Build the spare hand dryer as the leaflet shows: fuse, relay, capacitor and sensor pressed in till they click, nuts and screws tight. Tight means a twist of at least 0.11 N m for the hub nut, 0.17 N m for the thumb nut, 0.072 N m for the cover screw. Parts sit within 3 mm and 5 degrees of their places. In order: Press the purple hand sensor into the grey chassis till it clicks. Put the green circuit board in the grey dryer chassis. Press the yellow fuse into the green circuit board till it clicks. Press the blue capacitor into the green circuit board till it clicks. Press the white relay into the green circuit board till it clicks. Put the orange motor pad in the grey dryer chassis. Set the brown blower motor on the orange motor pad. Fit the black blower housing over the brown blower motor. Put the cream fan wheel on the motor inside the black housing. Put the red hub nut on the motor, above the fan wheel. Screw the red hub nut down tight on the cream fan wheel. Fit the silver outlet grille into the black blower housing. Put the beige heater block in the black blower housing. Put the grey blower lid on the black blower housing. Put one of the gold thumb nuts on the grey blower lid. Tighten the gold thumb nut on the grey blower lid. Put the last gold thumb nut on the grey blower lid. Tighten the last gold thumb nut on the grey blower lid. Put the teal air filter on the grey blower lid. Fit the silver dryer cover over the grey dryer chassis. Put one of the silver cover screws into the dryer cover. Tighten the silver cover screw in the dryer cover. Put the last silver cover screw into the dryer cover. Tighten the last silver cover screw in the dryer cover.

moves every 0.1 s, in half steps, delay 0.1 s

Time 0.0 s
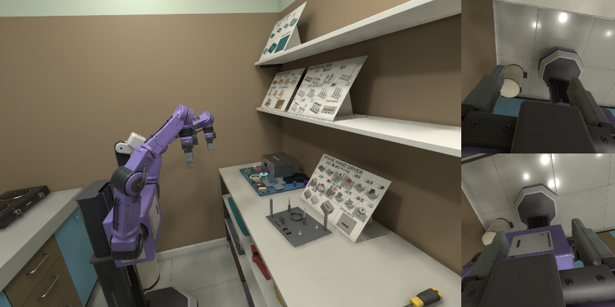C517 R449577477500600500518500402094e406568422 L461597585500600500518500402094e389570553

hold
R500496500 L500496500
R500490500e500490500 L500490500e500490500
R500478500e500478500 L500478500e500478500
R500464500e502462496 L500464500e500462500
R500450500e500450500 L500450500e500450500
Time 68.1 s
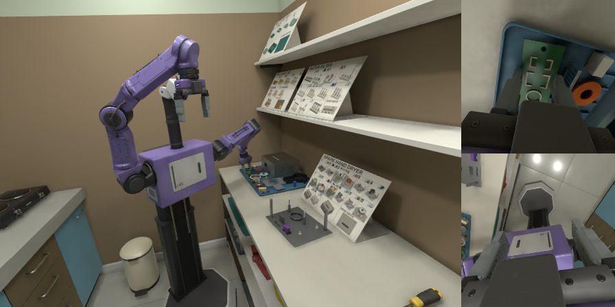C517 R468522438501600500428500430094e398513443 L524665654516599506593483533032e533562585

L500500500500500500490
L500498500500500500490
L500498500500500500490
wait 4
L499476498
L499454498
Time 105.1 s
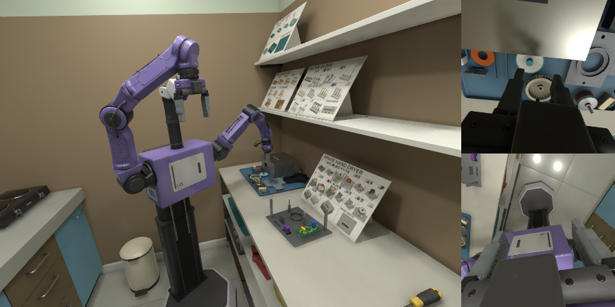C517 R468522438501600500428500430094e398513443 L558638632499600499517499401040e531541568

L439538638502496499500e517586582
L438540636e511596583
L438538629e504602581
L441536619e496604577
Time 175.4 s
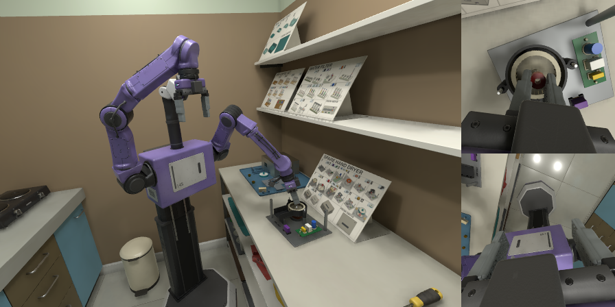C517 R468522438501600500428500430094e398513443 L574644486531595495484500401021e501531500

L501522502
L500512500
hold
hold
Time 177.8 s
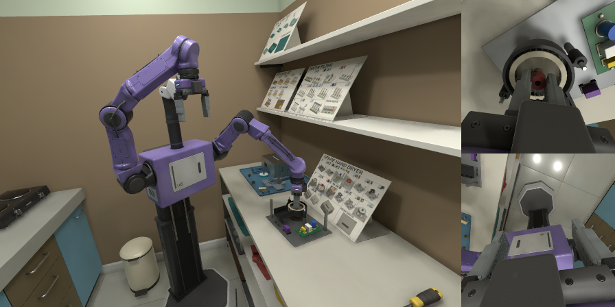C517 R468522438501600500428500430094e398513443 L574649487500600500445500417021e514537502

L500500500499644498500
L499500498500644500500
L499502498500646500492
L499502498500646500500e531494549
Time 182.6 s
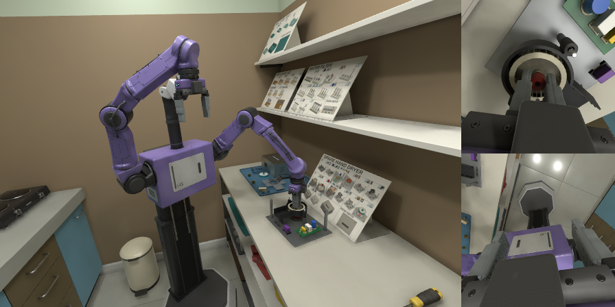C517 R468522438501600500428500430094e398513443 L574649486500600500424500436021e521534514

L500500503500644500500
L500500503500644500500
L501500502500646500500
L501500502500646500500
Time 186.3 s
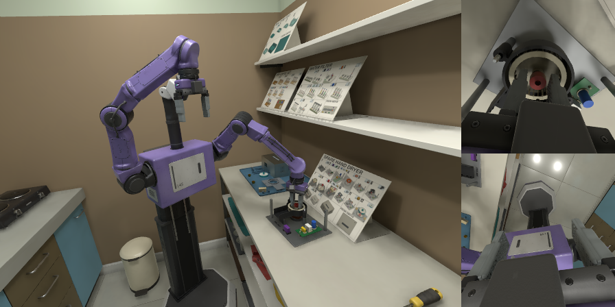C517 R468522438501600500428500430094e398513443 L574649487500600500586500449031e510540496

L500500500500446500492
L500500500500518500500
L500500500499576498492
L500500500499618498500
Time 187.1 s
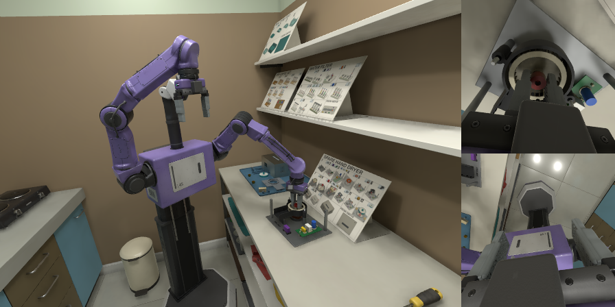C517 R468522438501600500428500430094e398513443 L574649486500600500555500417022e513538501

L502500499498646501500e528486542
L502500499498646501500
L502500499500646500500
L502500499500646500500
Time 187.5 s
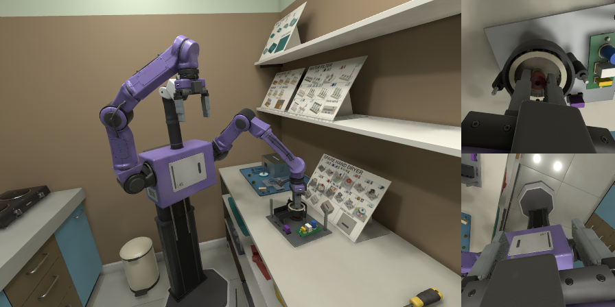C517 R468522438501600500428500430094e398513443 L574649487500600500481500402022e518536507

L502500499500644500500
L500500497498644501500
L499500498498644501500
L499500498498646501500
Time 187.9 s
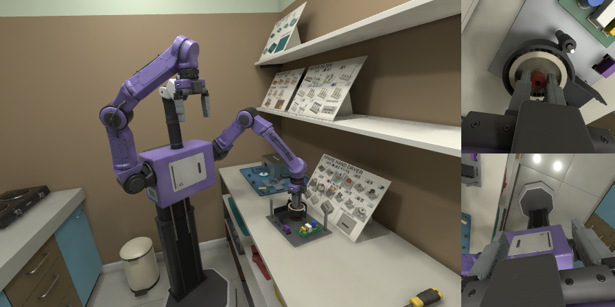C517 R468522438501600500428500430094e398513443 L574649487500600500418500443022e522535515

L499500498498646501500
L499500498500646500500
L499500498500646500500
L499500498498646501500
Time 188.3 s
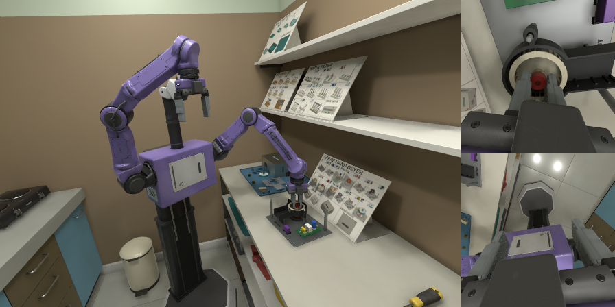C517 R468522438501600500428500430094e398513443 L574649487500600501401500517022e528535524

L499500498498644501500
L499500498498644501500
L499500498498630501515
L499500498498560501508
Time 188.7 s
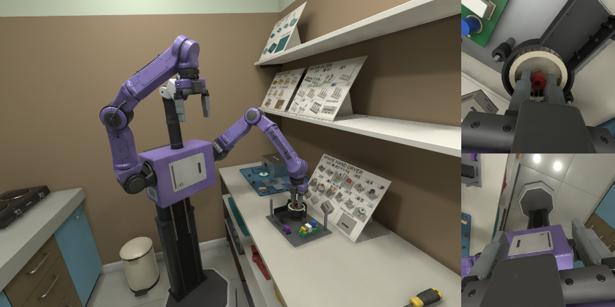C517 R468522438501600500428500430094e398513443 L574649486500600500441500581022e533538534

L498500501500476500500
L498500501500406500500
L498500501500370500500
L499498498500358500500
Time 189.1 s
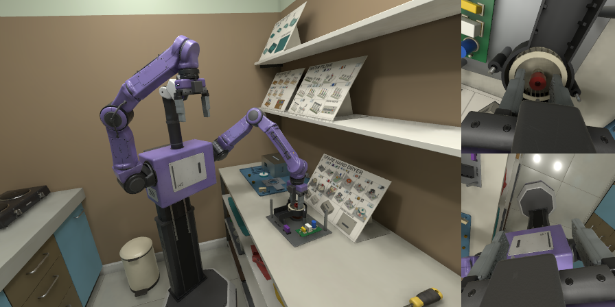C517 R468522438500600500428500430094e398513443 L574649486500600500429500570030e531537531

L500498500500356500500
L502500499500356500500
L501500502500356500500
L502500499500354500500
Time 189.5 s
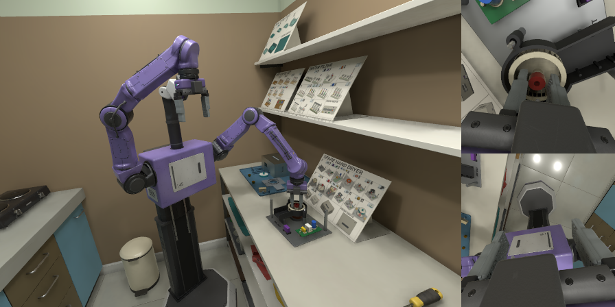C517 R468522438501600500428500430094e398513443 L574649486500600500401500511030e526535522

L500498500500354500500
L500498500500354500500
L500500500500356500500
L500500500500356500500e465508441
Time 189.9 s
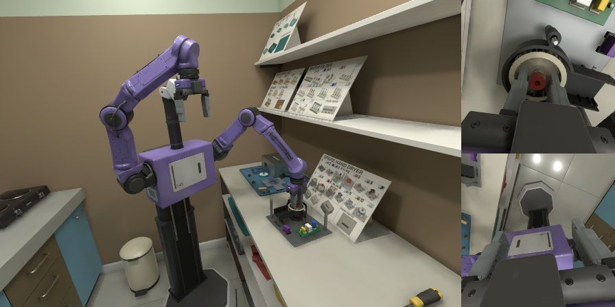C517 R468522438501600500428500430094e398513443 L574649486500600500422500438030e521535513

L500500500500356500500
L500500500500354500500
L500500500500354500500
L500500500500354500500
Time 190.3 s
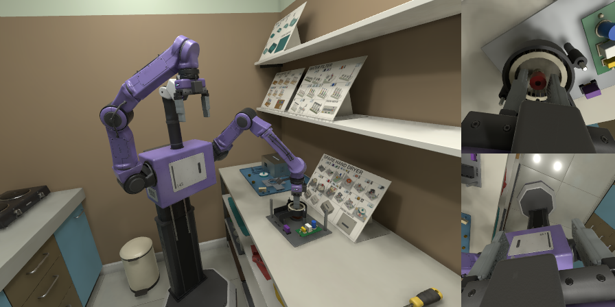C517 R468522438500600500428500430094e398513443 L574649487500600500497500400030e516536505

L500498500500356500500
L500500500500356500500
L500500500500356500500
L500500500500354500500
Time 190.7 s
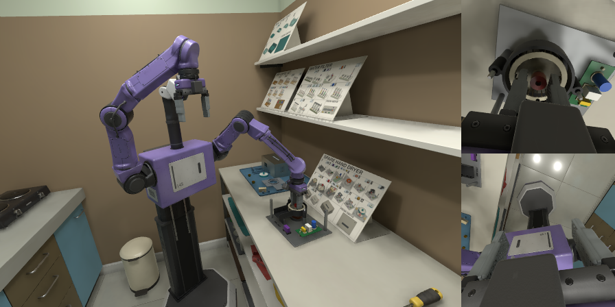C517 R468522438501600500428500430094e398513443 L574649487500600500560500420030e512539499

L499500498500362500500e477520465
L500500500500398500500
L500500500500440500500
hold
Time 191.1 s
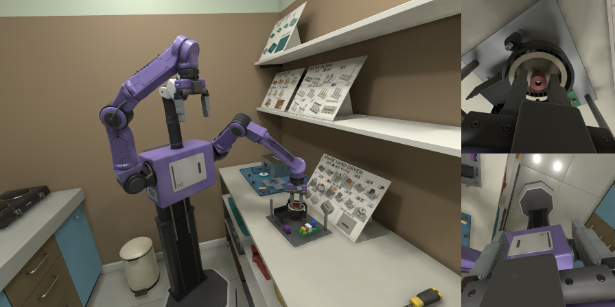C517 R468522438501600500428500430094e398513443 L574649486500600500597500475030e509542494

hold
hold
hold
hold
L500500500499542498492
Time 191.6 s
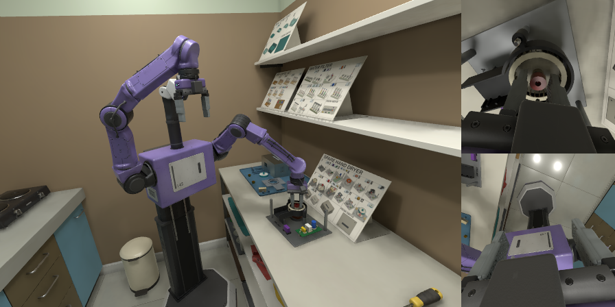C517 R468522438501600500428500430094e398513443 L574649486500600500598500482030e509542494

L500500500499586498500
L500500500500622500492e517484527
L500500500500638500500
L500500500500644500500
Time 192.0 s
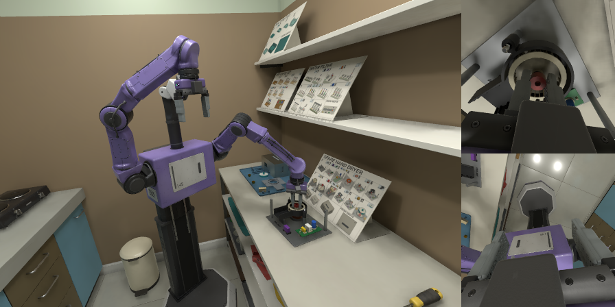C517 R468522438501600500428500430094e398513443 L574649486500600500582500443023e511540498

L500500500500646500500
L500500500500646500500e525484538
L500500500500646500500
L500500500500646500500
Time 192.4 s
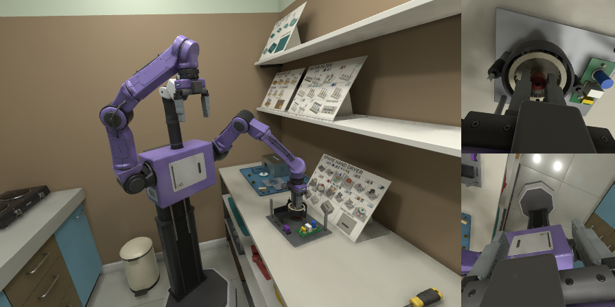C517 R468522438501600500428500430094e398513443 L574649486500600500510500401022e515537504

L500500500500646500500
L500500500500646500500
L500500500500646500500
L500500500500644500500
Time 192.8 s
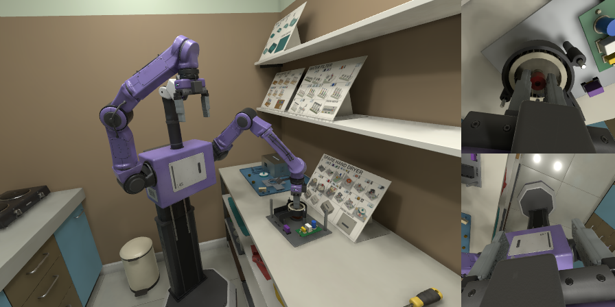C517 R468522438501600500428500430094e398513443 L574649486500600500445500416022e520535511

L500500500500644500500
L500500500500644500500
L500500500500646500500
L500500500500646500500e531506554
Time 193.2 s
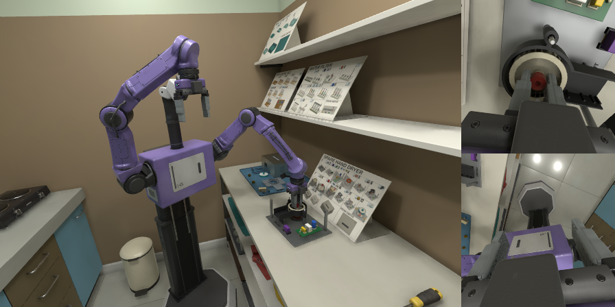C517 R468522438501600500428500430094e398513443 L574649486500600500402500478022e525535520

L500500500500646500500
L500500500500646500500
L500500500500644500500
L500500500500644500500
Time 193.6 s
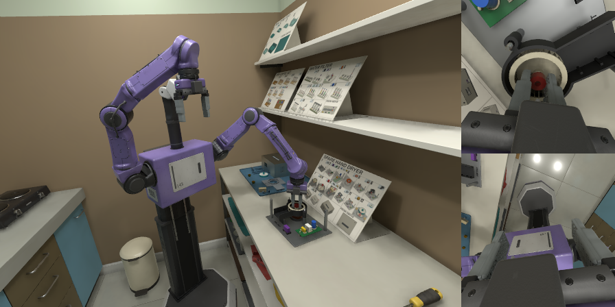C517 R468522438501600500428500430094e398513443 L574650486500600500415500553022e530537528

L500500500500630500514
L500500500498560501508
L500500500498476501500
L497500500500406500500
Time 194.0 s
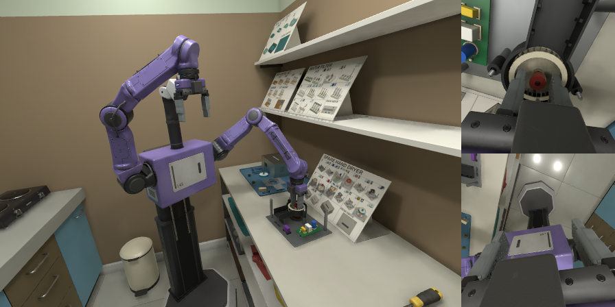C517 R468522438501600500428500430094e398513443 L574650486500600500458500591030e533539534

L499498498500372500500
L499498498500358500500
L500498500500354500500
L500500500500354500500
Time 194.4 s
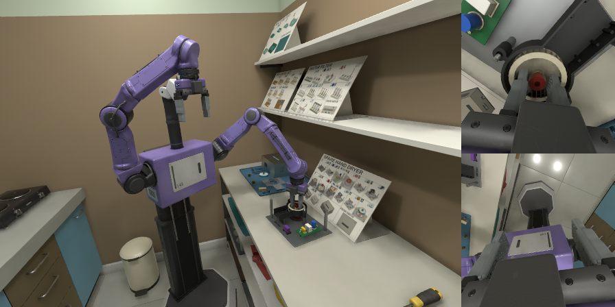C517 R468522438501600500428500430094e398513443 L574649486500600500412500548030e528536526

L500500500500354500500
L500500500500356500500
L500498500500356500500
L500498500500356500500
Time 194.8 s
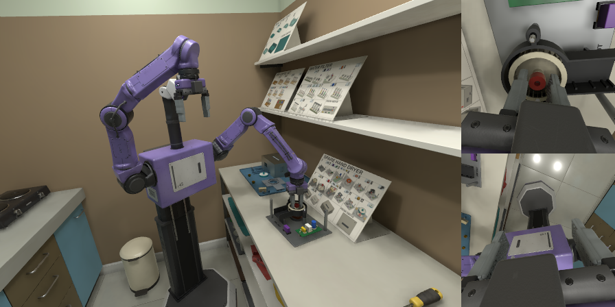C517 R468522438500600500428500430094e398513443 L574650486500600500404500472030e523535517

L500500500500354500500
L500500500500354500500
L500500500500354500500
L502500499500356500500
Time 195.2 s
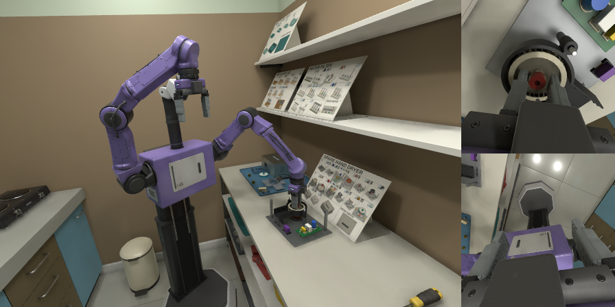C517 R468522438500600500428500430094e398513443 L574649486500600500451500413030e518535509

L500500500500356500500e468516449
L500500500500356500500
L500500500500354500500
L500500500498354501500
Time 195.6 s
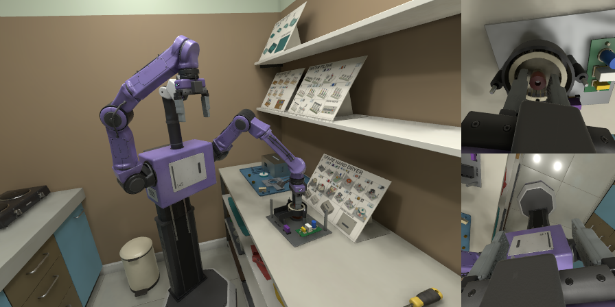C517 R468522438501600500428500430094e398513443 L574650486500600500525500403030e514538501

L502498499500354500500
L500500500500356500500
L500500500500362500500
L499500498500398500500e481514474
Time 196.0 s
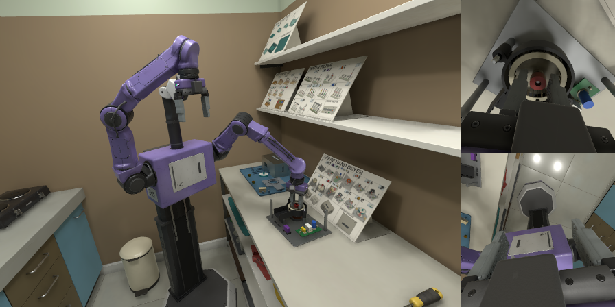C517 R468522438501600500428500430094e398513443 L574649486500600500586500449030e510541496

L500500500500446500492
L500500500500518500500
L500500500499576498500
L498500501499618498492
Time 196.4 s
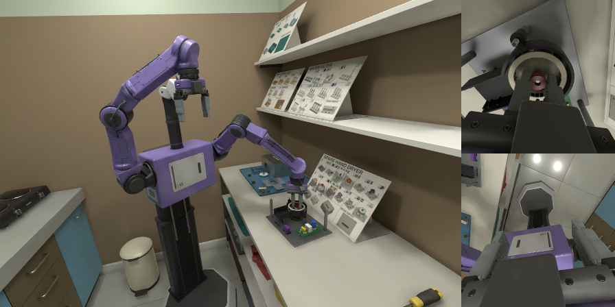C517 R468522438501600500428500430094e398513443 L574649486500600500596500472023e510541495

L500500500500636500500e519482530
L500500500500644500492
L500500500500646500500
L500500500500646500500
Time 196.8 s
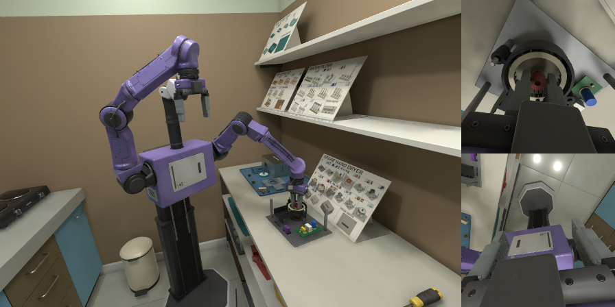C517 R468522438501600500428500430094e398513443 L574650486500600500555500417023e513538500

L500500500500646500500
L500500500500646500500
L500500500500646500500e527488545
L500500500498646501500
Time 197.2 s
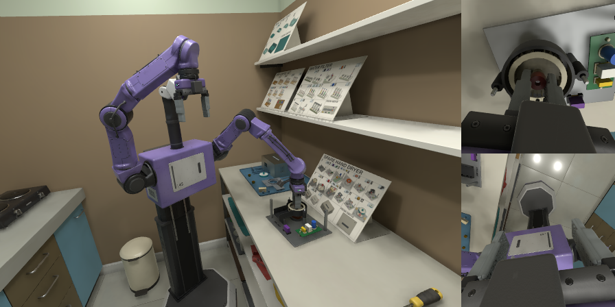C517 R468522438501600500428500430094e398513443 L574650486500600500481500402023e518536507

L500500500500646500500
L500500500500646500500
L500500500500644500500
L500500500500644500500
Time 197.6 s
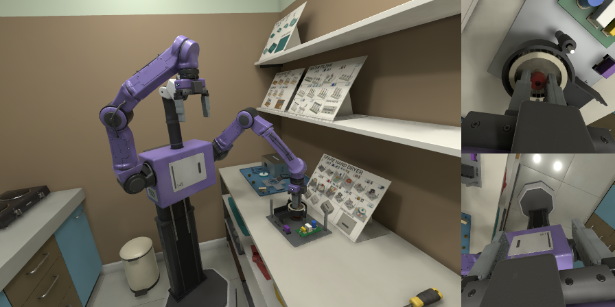C517 R468522438501600500428500430094e398513443 L574650487500600500413500451023e522535515

L500500500500644500500
L499500498500646500500
L499500498500646500500
L499500498500646500500
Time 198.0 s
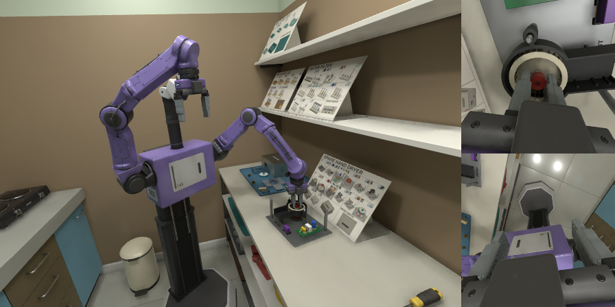C517 R468522438501600500428500430094e398513443 L574650487500600500401500517023e527535524

L499500498498646501500e534516557
L499500498498644501500
L500500500498638501500
L499500498500602500500
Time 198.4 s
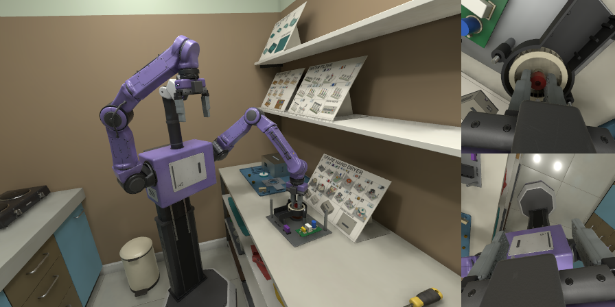C517 R468522438501600500428500430094e398513443 L574650486500600500441500581023e532538532

L499500498500560500500
hold
hold
hold
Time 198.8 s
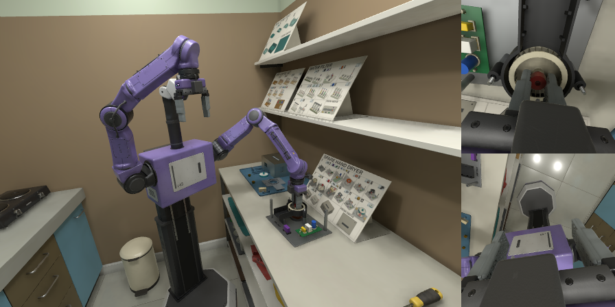C517 R468522438501600500428500430094e398513443 L574650486500600500473500596023e534539535

hold
L498500501500458500515
L498500501498414501508
L498500501500376500500
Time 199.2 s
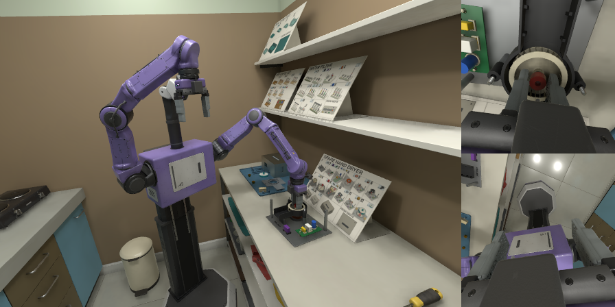C517 R468522438500600500428500430094e398513443 L574650487500600500459500591038e533538533

L500498500500362500500
L500498500500356500500
L502498499500356500500
L500500500500354500500
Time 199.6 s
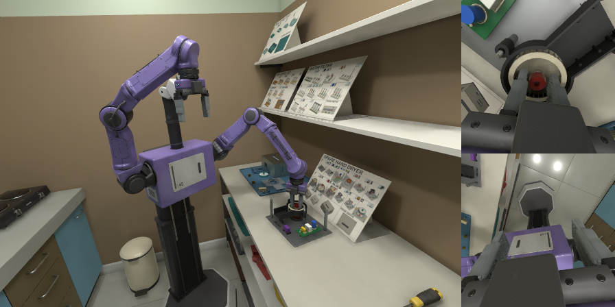C517 R468522438501600500428500430094e398513443 L574650486500600500408500539031e528536525

L502500499500354500500
L500500500500356500500
L500500500500356500500
L500500500500356500500
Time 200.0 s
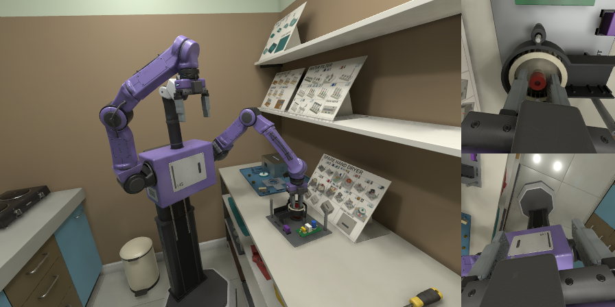C517 R468522438500600500428500430094e398513443 L574650486500600500407500463031e523535516

L500500500500354500500
L500498500500354500500
L500498500498354501500
L500500500498356501500
